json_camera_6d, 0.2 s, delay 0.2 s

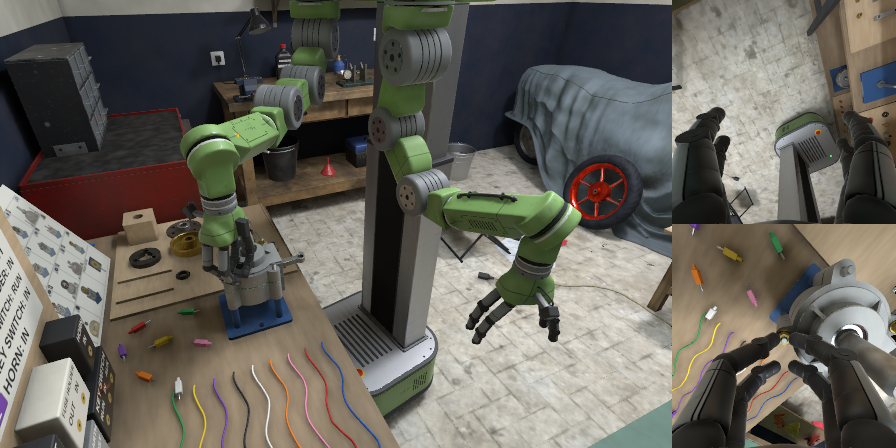R -204 98 765, 1 85 53, 42 -48 77, 8, tips 19 -11 147, 18 13 146, -18 12 147, -18 -12 147. L 344 208 756, 1 85 52, -100 2 -2, 126, tips 18 74 147, 18 -74 147, -18 -74 147, -18 74 147. Base. Camera 645, -1 -85 -52
{"right": {"position": [-0.204, 0.098, 0.765], "rotation": [-0.909, -0.211, 0.358, 0.416, -0.482, 0.771], "gripper": 0.008, "thumb": [0.019, -0.011, 0.147], "index": [0.018, 0.013, 0.146], "middle": [-0.018, 0.012, 0.147], "ring": [-0.018, -0.012, 0.147]}, "left": {"position": [0.344, 0.208, 0.756], "rotation": [0.032, 0.519, -0.854, -0.999, 0.023, -0.023], "gripper": 0.126, "thumb": [0.018, 0.074, 0.147], "index": [0.018, -0.074, 0.147], "middle": [-0.018, -0.074, 0.147], "ring": [-0.018, 0.074, 0.147]}, "base": [0.000, 0.000, 0.000]}

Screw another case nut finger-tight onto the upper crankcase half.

{"right": {"position": [-0.204, 0.099, 0.766], "rotation": [-0.909, -0.210, 0.360, 0.417, -0.481, 0.771], "gripper": 0.000, "thumb": [0.019, 0.002, 0.141], "index": [0.018, -0.004, 0.139], "middle": [-0.018, -0.006, 0.139], "ring": [-0.018, 0.005, 0.139]}, "left": {"position": [0.344, 0.208, 0.756], "rotation": [0.032, 0.520, -0.853, -0.999, 0.022, -0.024], "gripper": 0.126, "thumb": [0.018, 0.074, 0.147], "index": [0.018, -0.074, 0.147], "middle": [-0.018, -0.074, 0.147], "ring": [-0.018, 0.074, 0.147]}, "base": [0.000, 0.000, 0.000]}
